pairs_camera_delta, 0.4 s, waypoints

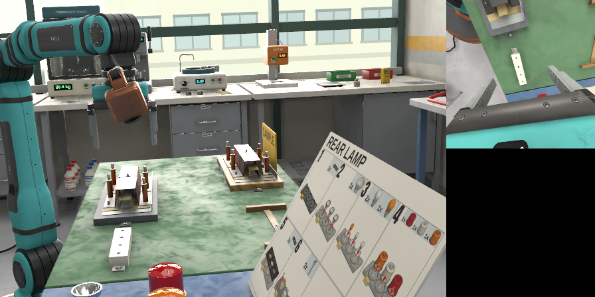R -207 -15 1166, 5 98 22, 99 -7 10, 110. Camera 442, -4 -98 -21

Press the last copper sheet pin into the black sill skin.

position x=-2 y=-2 z=-22 rotation rx=-0.3 ry=-0.1 rz=+0.4
